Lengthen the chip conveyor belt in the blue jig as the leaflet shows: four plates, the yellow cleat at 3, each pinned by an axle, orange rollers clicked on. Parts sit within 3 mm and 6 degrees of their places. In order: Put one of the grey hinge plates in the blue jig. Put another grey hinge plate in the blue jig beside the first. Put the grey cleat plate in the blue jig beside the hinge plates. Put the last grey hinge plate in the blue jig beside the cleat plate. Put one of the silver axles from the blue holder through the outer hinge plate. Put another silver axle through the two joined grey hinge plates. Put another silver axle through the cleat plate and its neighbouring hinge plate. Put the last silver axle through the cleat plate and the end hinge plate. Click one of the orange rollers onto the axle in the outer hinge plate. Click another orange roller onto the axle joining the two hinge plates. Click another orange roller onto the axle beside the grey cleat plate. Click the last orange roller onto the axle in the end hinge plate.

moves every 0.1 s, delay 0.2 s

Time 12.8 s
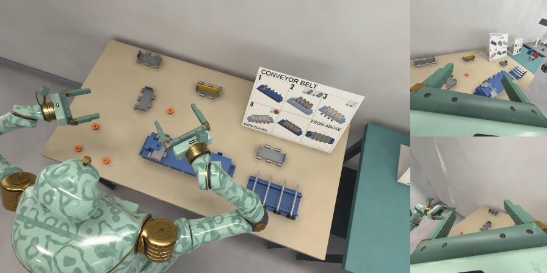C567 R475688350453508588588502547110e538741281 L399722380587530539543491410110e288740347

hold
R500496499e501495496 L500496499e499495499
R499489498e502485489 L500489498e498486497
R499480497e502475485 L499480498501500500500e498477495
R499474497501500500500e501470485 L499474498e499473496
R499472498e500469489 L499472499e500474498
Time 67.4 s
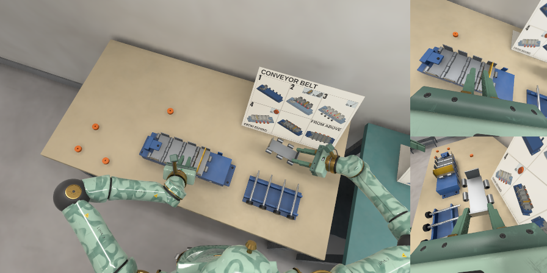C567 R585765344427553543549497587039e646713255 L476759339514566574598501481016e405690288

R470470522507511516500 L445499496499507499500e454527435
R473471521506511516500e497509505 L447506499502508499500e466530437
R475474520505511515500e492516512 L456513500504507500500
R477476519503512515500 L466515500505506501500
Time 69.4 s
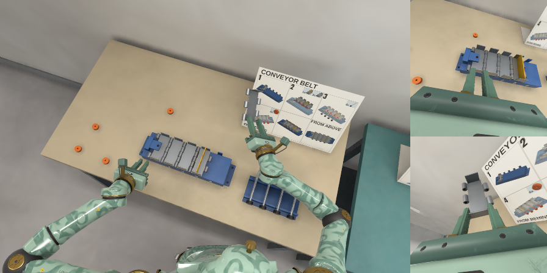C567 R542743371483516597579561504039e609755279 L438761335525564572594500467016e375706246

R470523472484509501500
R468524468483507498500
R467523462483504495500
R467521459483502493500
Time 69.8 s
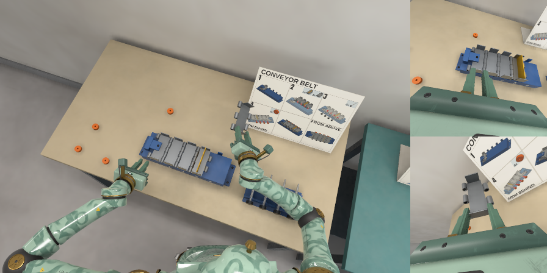C567 R531753362496539592575562477039e590764281 L438761335525564572594500467016e375706246

R466519456484500490500
R467517455487498487500
R469521457490495485500
R472525461492493485500
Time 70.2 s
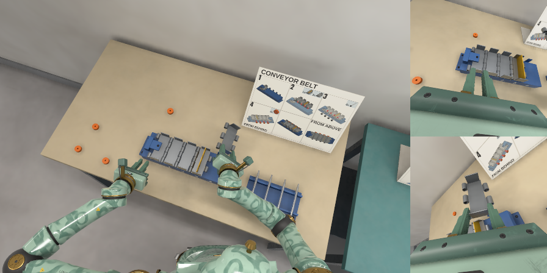C567 R517762346505561579580546460039e566771275 L438761335525564572594500467016e375706246

R478527469495492487500
R484525477497493490500
R492515487499496494500
R497505495
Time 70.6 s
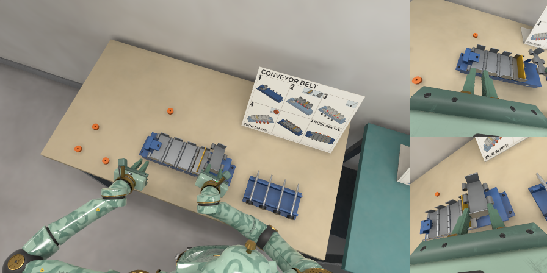C567 R506772330512568572590523464039e554775265 L438761335525564572594500467016e375706246

hold
hold
hold
R501502499503501499500
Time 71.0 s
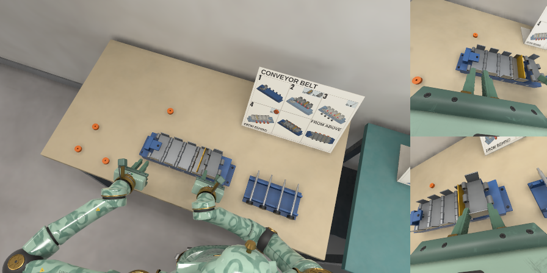C567 R504777326513569572593518467039e554776264 L438761335526564572594500467016e375706246

R503505498506503499500
R504508498508504499500
R504510498508503499500
R503509499505502499500
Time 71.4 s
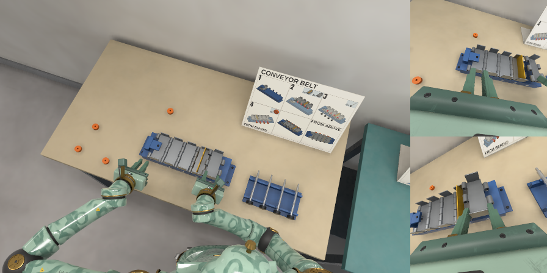C567 R504778326515565575592519465039e555776264 L438761335526564572594500467016e375706246

R502508500502501500500
R501506501
R501503503
R501501502501500499500
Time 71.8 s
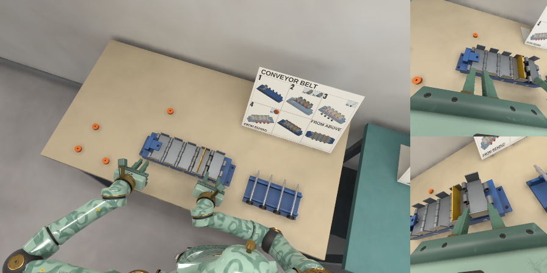C567 R505783326518560578591520463039e559777264 L438761335525564572594500467016e375706246

R501502502500500497500
R500504502499500494500
R499504502498500492500
R498504502497500491500
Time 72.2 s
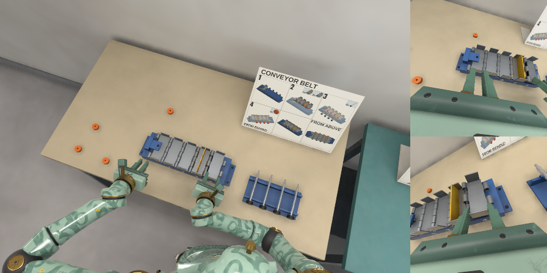C567 R505784326519560577591518463039e559777264 L438761335525564572594500467016e375706246

R498504502497500490500
R498504502498500492500
R499504502498500495500
R499503502499500498500
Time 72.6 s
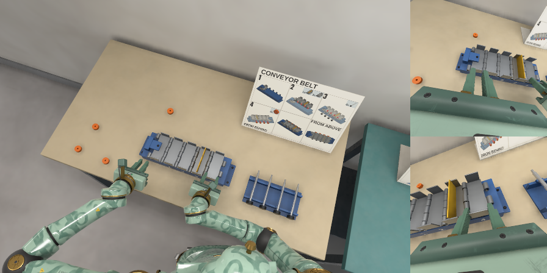C567 R504786327529560575593503462039e554776264 L438761335525564572594500467016e375706246

R500503501
hold
hold
R500503501499500499510
hold
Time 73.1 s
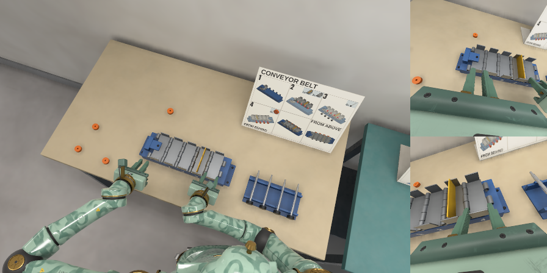C567 R504786327530560574592500462039e552775264 L438761335525564572594500467016e375706246

R500501501
hold
R501499501
R501487501
R502474501500500500494e495495505
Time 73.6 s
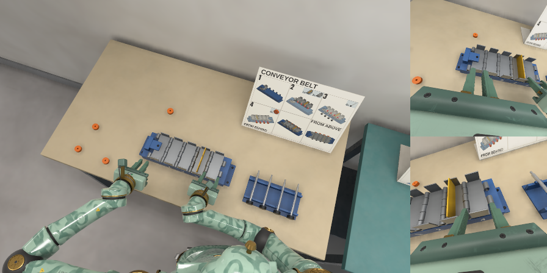C567 R504786327531560574592500462049e552775264 L438761335525564572594500467016e375706246

R507468501500499500500e498496506
R516470503500498500500e505499505
R532481508499496500500
R546490512499494500500
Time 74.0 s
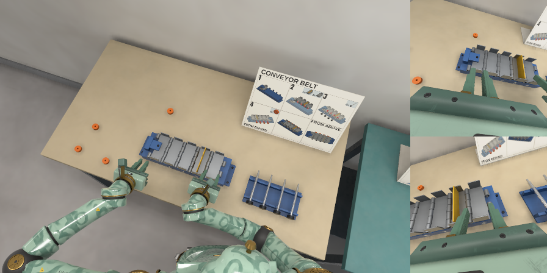C567 R505777328530560574593499463043e551774265 L438761335526564572594500467016e375706246

R554495515500494500500
R554496515500494500500
R553496515499494500500
R552496514499494500500e563488506
